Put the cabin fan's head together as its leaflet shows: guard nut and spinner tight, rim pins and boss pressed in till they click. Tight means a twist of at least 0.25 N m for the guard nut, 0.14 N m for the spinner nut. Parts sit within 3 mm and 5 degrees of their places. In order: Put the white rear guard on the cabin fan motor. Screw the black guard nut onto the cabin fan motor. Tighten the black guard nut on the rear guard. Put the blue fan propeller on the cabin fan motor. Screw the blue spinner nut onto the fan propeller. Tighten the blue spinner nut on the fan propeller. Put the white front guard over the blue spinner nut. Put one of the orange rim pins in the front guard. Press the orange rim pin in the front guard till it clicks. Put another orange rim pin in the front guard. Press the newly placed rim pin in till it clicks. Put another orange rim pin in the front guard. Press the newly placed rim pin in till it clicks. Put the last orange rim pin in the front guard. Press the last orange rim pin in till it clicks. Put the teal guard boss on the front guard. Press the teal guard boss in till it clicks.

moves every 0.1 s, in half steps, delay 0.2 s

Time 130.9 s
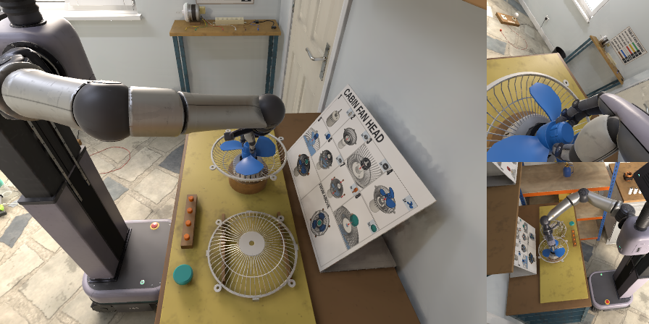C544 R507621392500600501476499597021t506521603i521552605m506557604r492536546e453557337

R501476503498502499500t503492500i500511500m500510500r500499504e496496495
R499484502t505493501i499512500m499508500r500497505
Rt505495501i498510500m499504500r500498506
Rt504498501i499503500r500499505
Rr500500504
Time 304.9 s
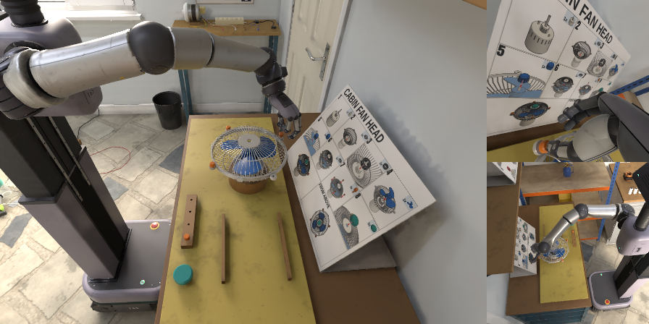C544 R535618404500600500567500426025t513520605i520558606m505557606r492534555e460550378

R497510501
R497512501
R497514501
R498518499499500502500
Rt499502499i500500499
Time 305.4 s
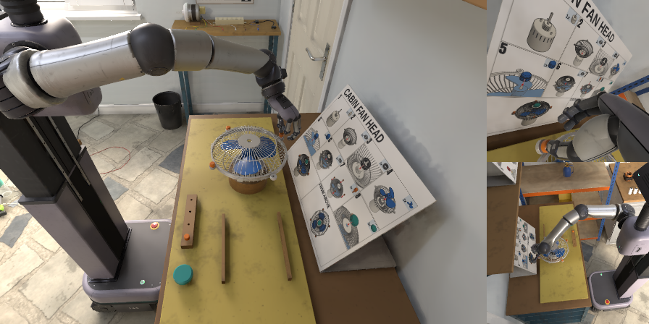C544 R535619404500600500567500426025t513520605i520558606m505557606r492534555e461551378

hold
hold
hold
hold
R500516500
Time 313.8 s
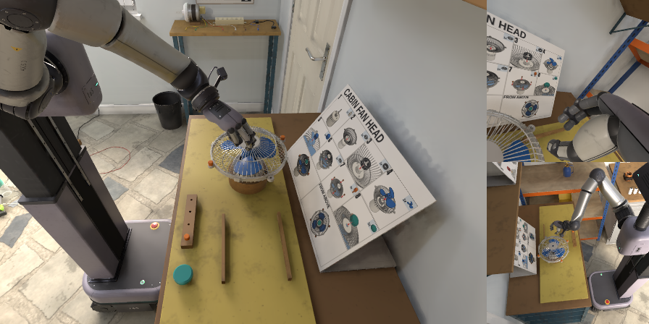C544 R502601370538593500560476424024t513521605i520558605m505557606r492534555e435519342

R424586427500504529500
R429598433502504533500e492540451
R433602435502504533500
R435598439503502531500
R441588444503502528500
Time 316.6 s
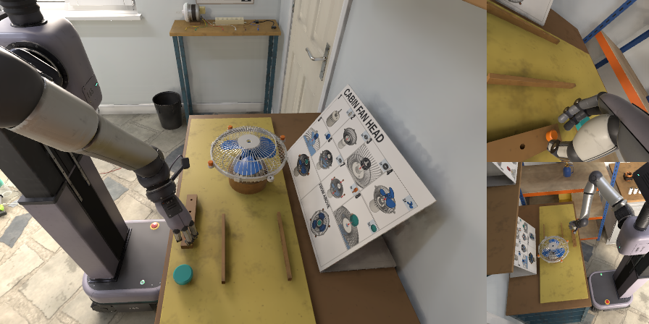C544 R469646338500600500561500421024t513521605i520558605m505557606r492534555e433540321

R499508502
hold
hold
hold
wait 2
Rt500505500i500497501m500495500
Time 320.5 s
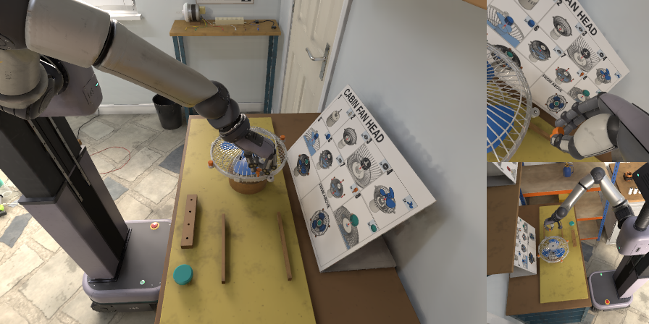C544 R514611361500600499599500487007t513529605i520549606m505548605r492535550e435522337

R521532519
R508526510500490500500t500506498
R499516504t500505499i500497499
Rr500500501
Rm500498500
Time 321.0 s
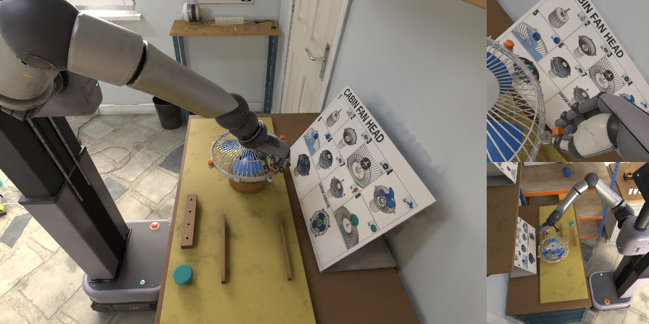C544 R521618366500600500600500507007t513529605i520549606m505548605r492535549e442530339

Rt500505498
hold
hold
hold
hold
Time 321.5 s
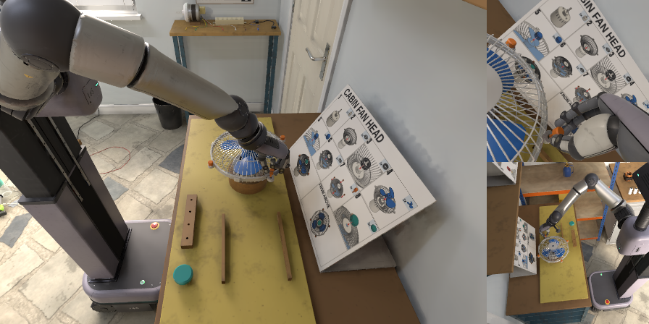C544 R521618366500600500600500508007t512529604i521549606m505548606r492536550e443530339

R497498501
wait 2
R498500503
R498502503
hold
R499502502
R500502500
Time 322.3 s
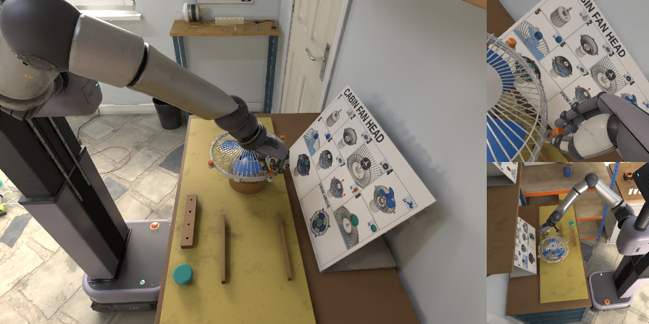C544 R521619366500600500600500508007t512529604i521549606m505548606r492536550e443530339

R500502500
R500502500
R502502501
R499502502
R498502503
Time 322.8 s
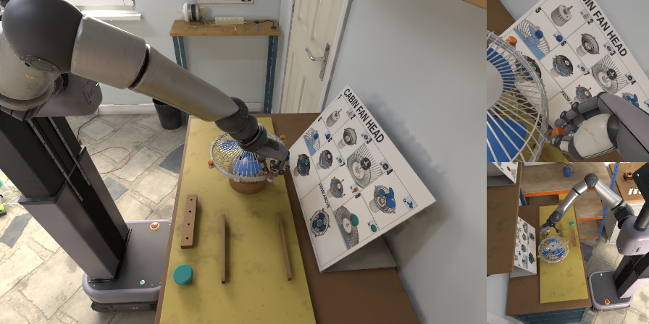C544 R521619366500600500600500508007t512529604i521549606m505548606r492536550e443531339

Rt501504499m500497498
hold
hold
R499504502
R499508502
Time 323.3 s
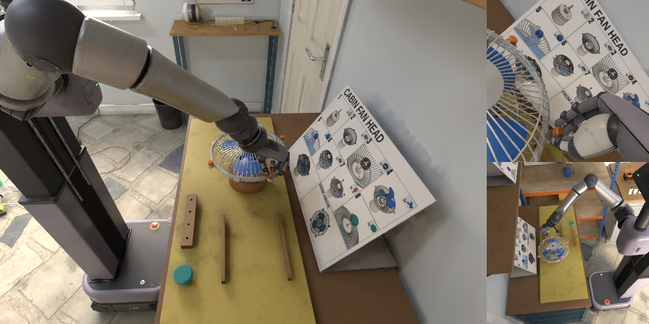C544 R521620366500600500600500508007t513529604i521549606m505548605r492536550e443531339

R499510502
R497510501t501506499i499497499
Ri499496498
R499504502t500505499i499497499
Rm500498500
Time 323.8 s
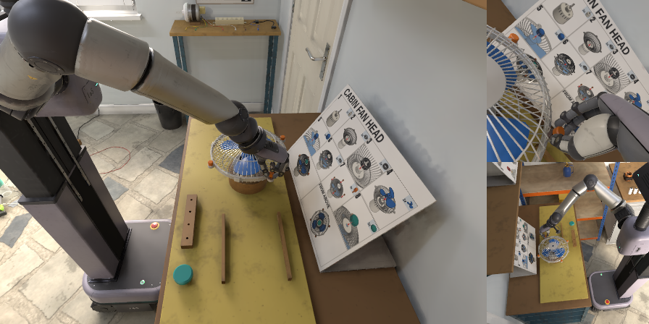C544 R521621366500600500600500508005t513530604i520548606m505547604r492536550e444531339

Rt500505498
Rt500506498i499496498r500500499
Rm500498499
Rt500505499i499497499
Rt500502500i500499500m500499500
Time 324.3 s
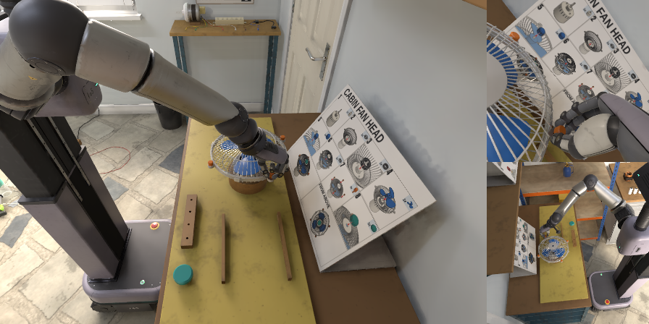C544 R521622366500600500600500508005t513530604i520548605m505546605r492536549e444532339

R501498503t500500499i500501500m500501500r500500501
R501494503t500499499i500502500m500502500
R499488502t500498500i500503500m500504500
R499482502t500496500i500504500m500505500
R499478502t500492500i500507500m500509500r500499503
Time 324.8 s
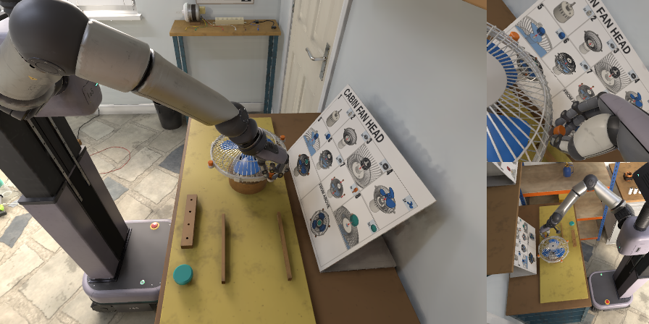C544 R521622366500600500600500508008t513528604i521550605m505547605r492535549e444532339

R505480503t500494500r500499504
R512484503r500499504
R517490504t500499500r500499503
R518494502
R515496503
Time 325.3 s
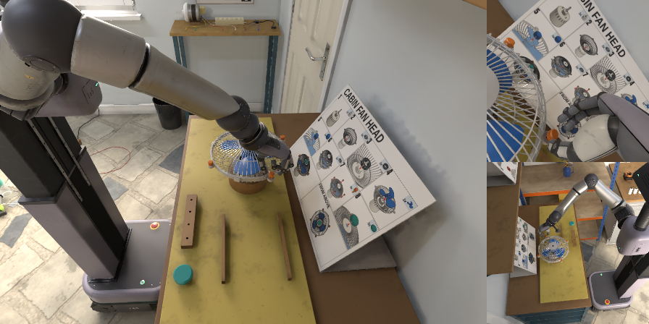C544 R523618366500600500600500508024t513521604i520558605m505557605r492534554e444531339

R512498503r500500501
R508498503
hold
R499498502
hold
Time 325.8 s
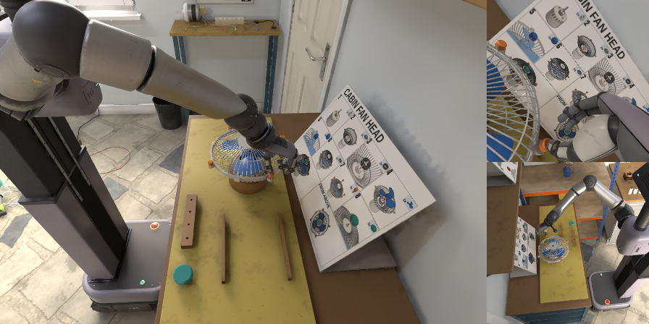C544 R526618367500600500600500508024t513521604i520558605m505557605r492534555e445533339

hold
R498500503
R498504503
R498508503
R499510502
R499510502
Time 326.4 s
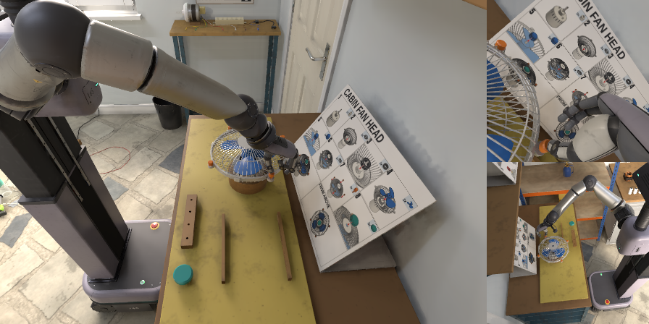C544 R526618367500600500600500508024t513521604i520558605m505557605r492534555e445533340

R499514502
R499516502
R500518500
hold
hold
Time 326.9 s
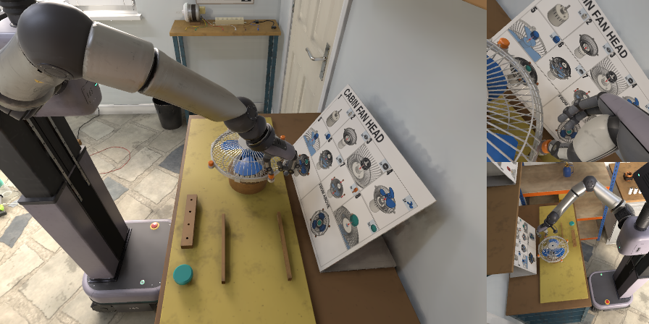C544 R525619367500600500600500508024t511521604i520558605m505557605r492534555e446533340

Rt502500501
hold
R502508501
hold
Rt501499501
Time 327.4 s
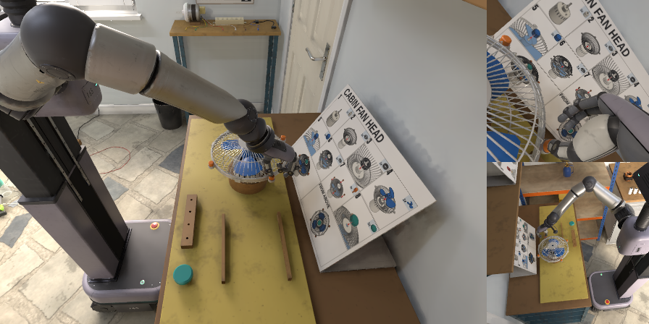C544 R525621367500600500600500508024t513521604i520558605m505557605r492534555e446534340

R501506503
R499510502501500498500
Rt500499500
hold
hold
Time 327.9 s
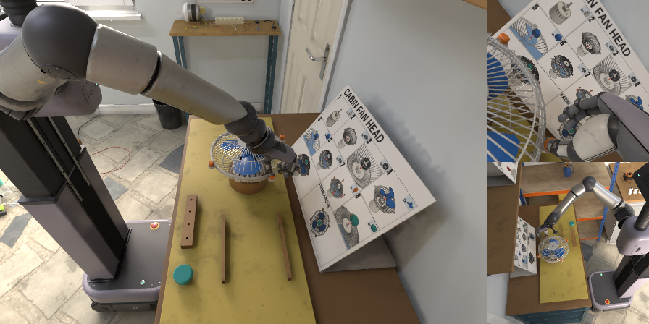C544 R525621367501600500600499508023t513522605i520558605m505557605r492534555e446534340

R502508501
hold
hold
R500506500t501498500
R500502500
R499488502
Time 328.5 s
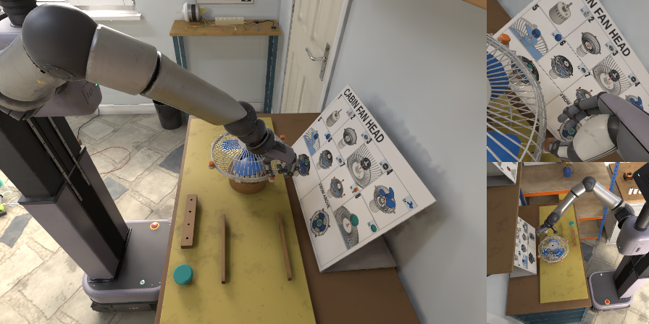C544 R525621367501600501600499508023t512522604i520558605m505557605r492534555e446534340

R500470500498502499500
R490450491498510496500
R473436479495518489500
R447448460492524483500t500501500
R429470445491524477500
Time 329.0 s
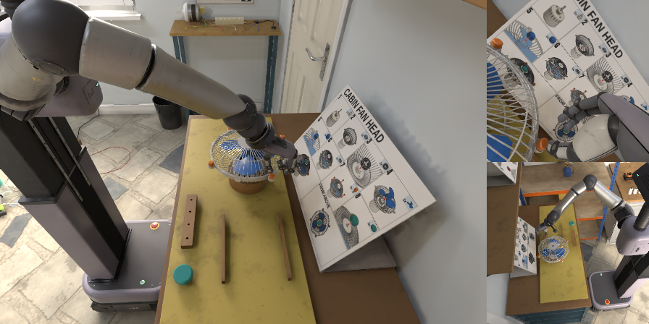C544 R525616366502600500600498504025t513520604i520558605m505557605r492534555e444532340

R415488433492524473500
R406496422492524466500e403540375
R397496414492526461500
R390496409493526467500
R392498417498526477500e390516441
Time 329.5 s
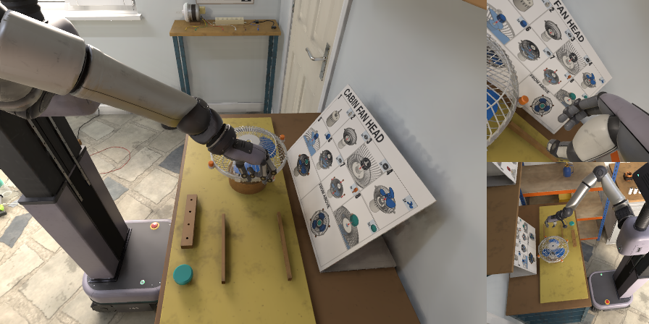C544 R509611351520598492597479487024t513521604i520558605m505557605r492534555e429526327

R402502427502524494500e438432524
R414502427504522505500e482374591
R415498421504524512500e503364628
R408498411506528516500e507388630
R406514410506530516500e520430600
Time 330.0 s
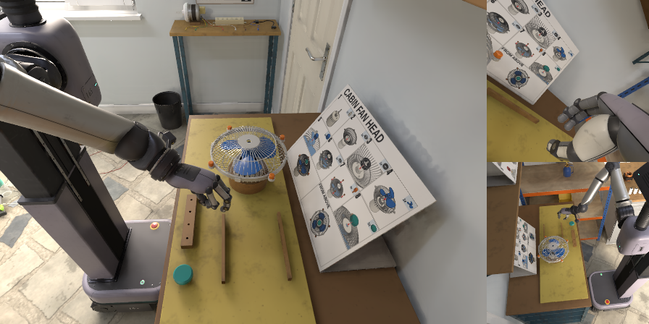C544 R486611331528595488590469468024t513521604i520558605m505557605r492534555e410518324

R418548421507528514500e549482552
R443582445505522511500e581526511
R471606471503516507500e595562477
R491608489501512503500
R498596499500508500500
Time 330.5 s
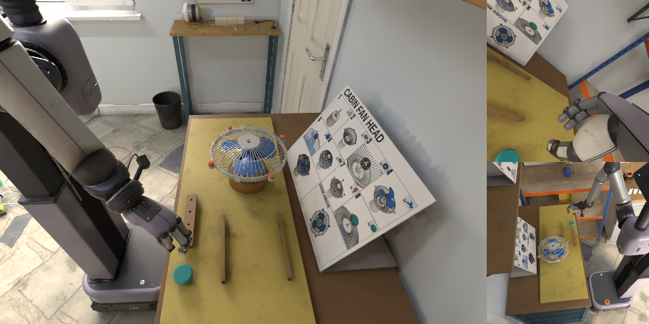C544 R470623316517598488585479451024t513521604i520558605m505557605r492534555e421514335

R499576502
R498552503
R498532503500502500500
R499516502
hold
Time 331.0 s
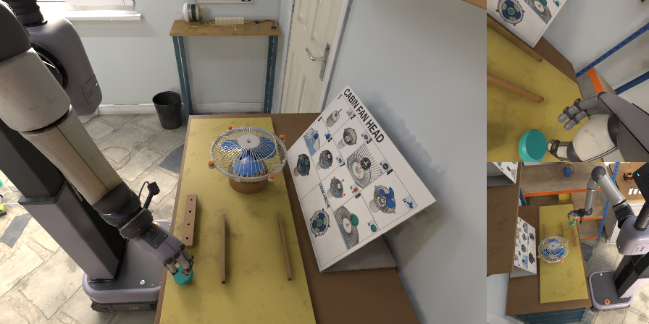C544 R470639315517598488583479448024t513521604i520558605m505557605r492534555e431527328

R499500502
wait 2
R501504503502500504500t499492500i499507500m500508500
R502510501506500509500t499484500i499516500m500516500
R502516501512500515500t500484500m500516500
R504520501514500519500t500489500i500510500
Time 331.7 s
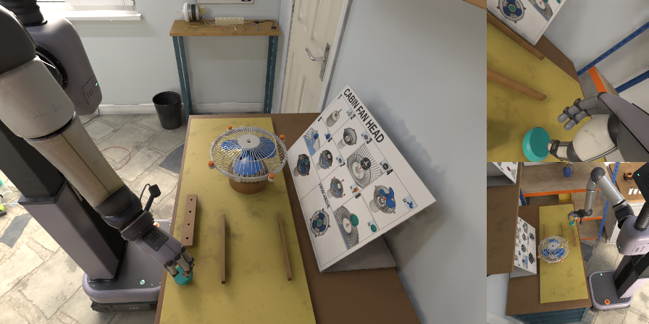C544 R470640316516598488583480448026t513520604i520559606m505559605r492534555e432529327

R504524501515500520500
R504526501512498518500
R502526501508500513500
R499526502
R499522502
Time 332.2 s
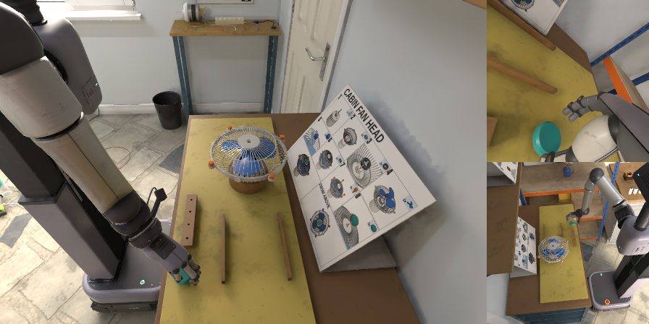C544 R470645316503600498584496447058t512504605i520574606m505574605r492534555e433530328

R499516502
hold
hold
hold
Rt500504500i500498500m500496501
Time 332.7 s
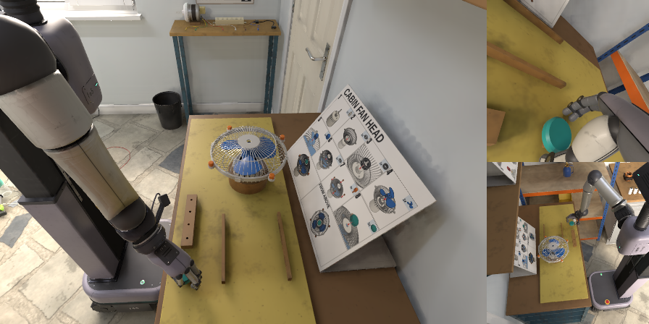C544 R470650316500600499584500446058t512504605i520574606m505574605r492534555e436533327

Rt500505500i500497500m500495501
Ri500497500m500495500
Rt500504500i500497500m500495500
Rt500504500i500496500m500495500
Rt500504500m500495500
Rt500504500i500496500m500495500
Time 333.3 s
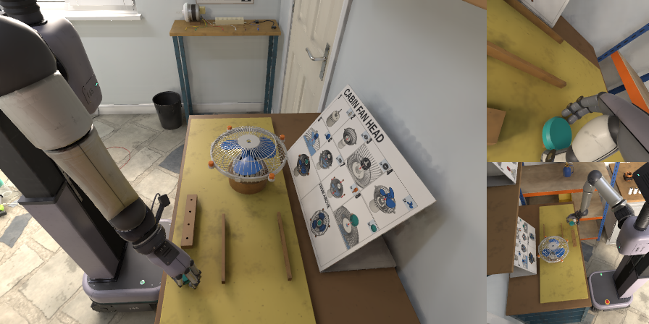C544 R470650316500600499584500446048t513509605i520570606m505568605r492534555e436533327

Rt500504500i500495500m500494500
Rt500499500i500495500m500499500
Ri500494500
Ri500497500
Rt500506499i500498499m500496499
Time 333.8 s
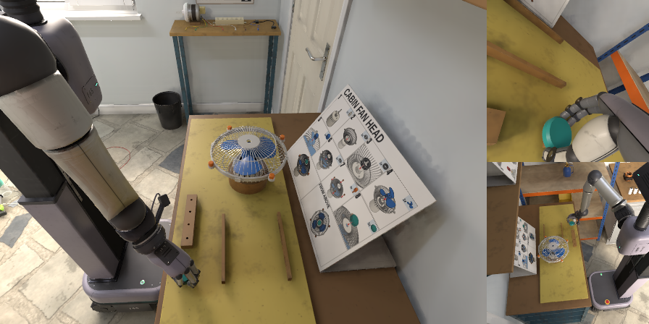C544 R470650316500600499584499446041t513511605i520564606m505564606r492534555e436533327

Rt501509499i500498499m500495499r500500498
Rt501507499i500499499m500497499
Ri500498500r500500497e491502492
Rt500507500i500497500m500496499e473506472
Rr500500498e452512453
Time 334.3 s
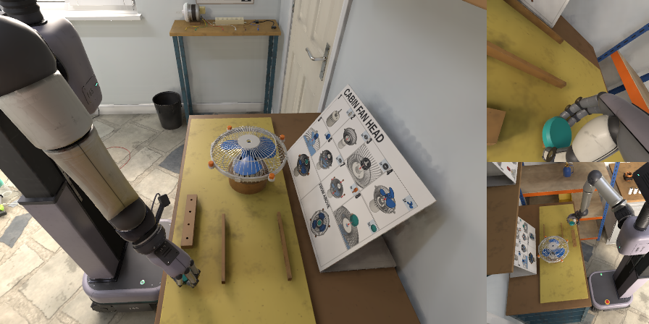C544 R470650316500600499584499446039t513512604i520564605m505563605r492534553e435533327

Rr500500498e438520441
Rt500507499r500500498e432526440
Rr500501498e431532441
Rt500508499e429538445
R501494503i499496499r500501498e440530460
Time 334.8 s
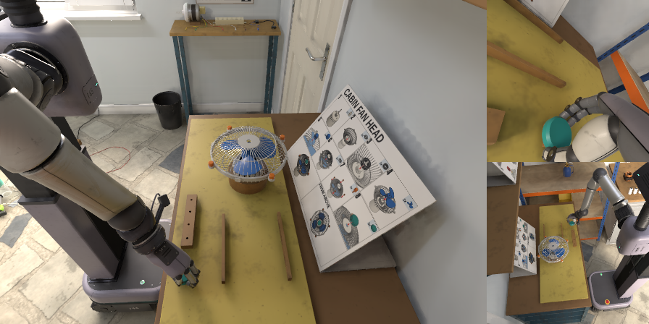C544 R470650315500600499584500446039t513512605i520563605m505563605r492534551e426536318

R501486503e467504485
R501470506r500501499
R503454509r500501499
R510438521500500500500
R517428536
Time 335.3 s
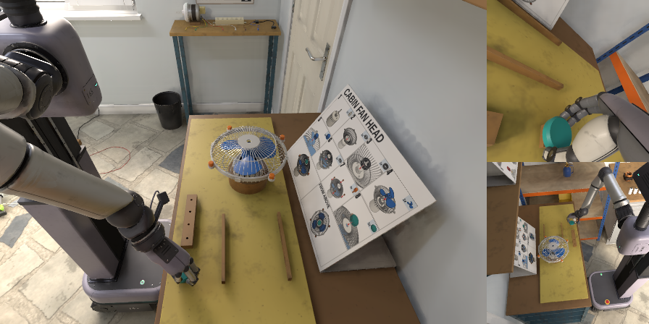C544 R470647316500600499584499446038t513512604i520563605m505563605r492535548e416540311

R524418550
R531410562
R535406569
R536406572e510416596
R535406574
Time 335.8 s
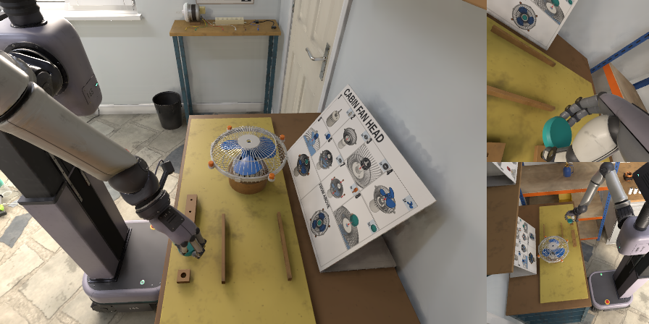C544 R475630325500600499584500446038t513512604i520563605m505563605r492536548e418524322

R535408574t500509499m500495499
R540418580r500500499
R545438591
R552462602e528478630
R554482606
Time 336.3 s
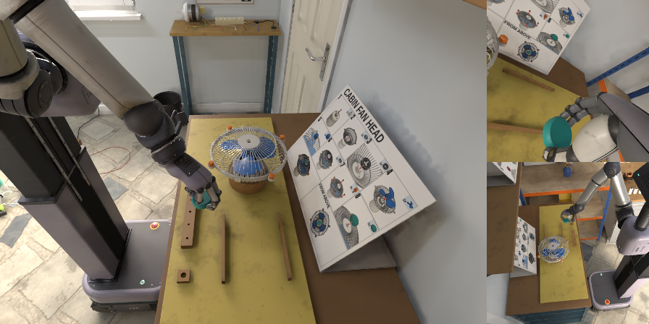C544 R483611341500600499584499446038t513512604i520563605m505563605r492536547e420507347

R556494610e536510575
R555500612503500499500
R555500612
R553498611
R553498608
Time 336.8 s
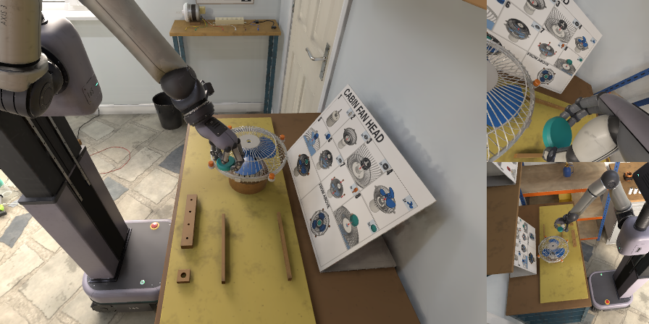C544 R495607365500600500584500446038t513512604i520563605m505563605r492536547e427505370

R548500600
R542502588
R534506571
R525512553
R513518531e518518524
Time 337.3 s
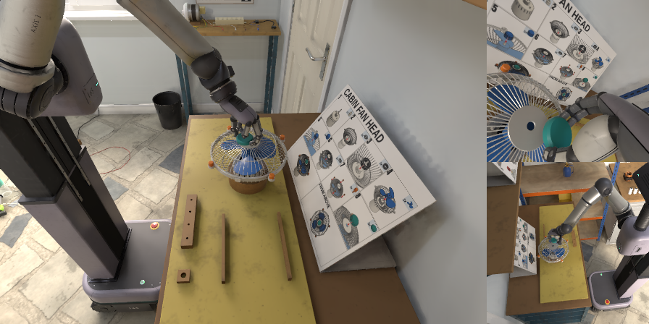C544 R506608386500600500584500446038t513512604i520563605m505563605r492536547e435511376

R504518512e509512518
Re505506511
hold
hold
hold
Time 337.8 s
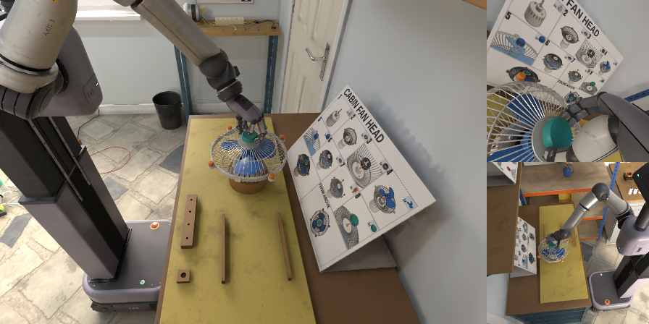C544 R508611392500600500584500446038t513512604i520563605m505563605r492536547e439515381

R497502501
R497504501
R497506501
R497506501499500502500
R499506502
R499504502
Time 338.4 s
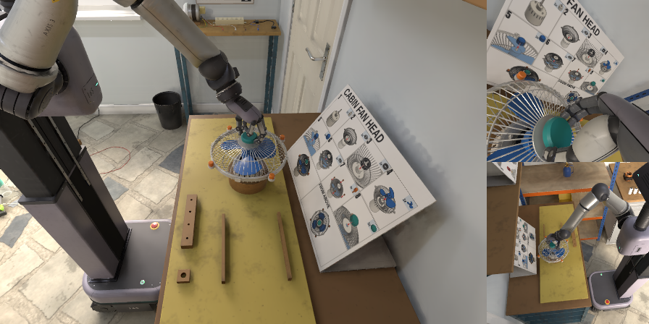C544 R508612391500600500584500446038t513512604i520563605m505563605r492536547e439515381

hold
hold
Rt501507499i499497500m500496499
Rt500502500i500499500m500499500
Rt500499500i500501500m500501500
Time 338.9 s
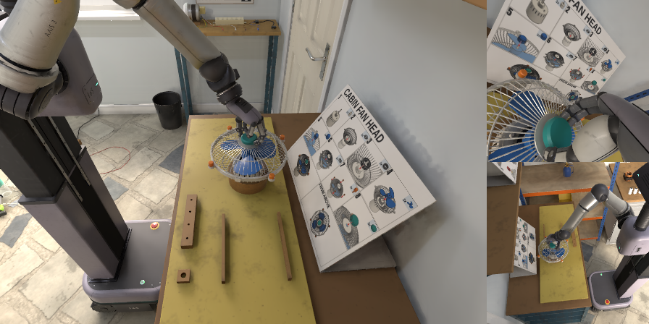C544 R508613391499600500584500446038t513512604i520563605m505563605r492536547e440515381

Rt500498500i500502500m500502500
Rt500497500i500504500m500504500
Rt500496500i500505500m500504500
Rt500495500i500507500m500508500r500499504
Rt500497500
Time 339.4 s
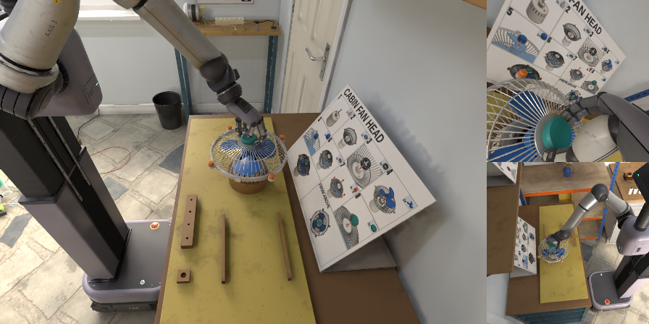C544 R508613391499600500584500446043t513510604i520565605m505565605r492536547e440515381

Rr500500505
Rr500499505
R500496500i500501500
R500492500r500499503
R499486502
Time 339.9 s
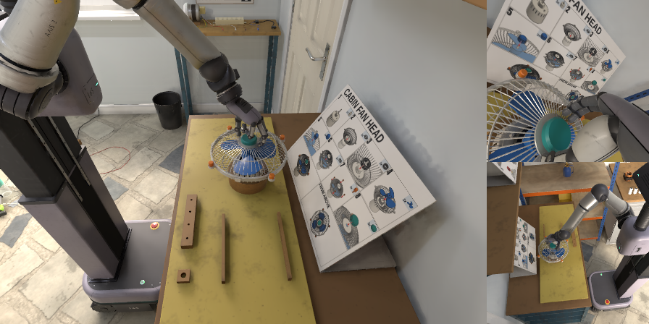C544 R508613391499600500584500446054t513506604i520572605m505572605r492535552e440515381

R497480501
R500476500
R506480494
R517488490
R522494486
